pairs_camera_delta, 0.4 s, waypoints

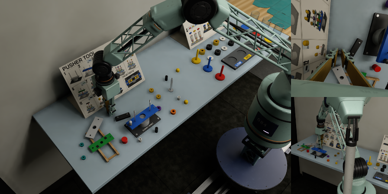R -186 71 1467, 1 64 77, 66 57 -48, 15. Base. Camera 1197, 0 -64 -77

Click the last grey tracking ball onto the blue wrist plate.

position x=+0 y=-2 z=-3 grip=-15 | base forward=+0 left=+0 turn_left=+0.0
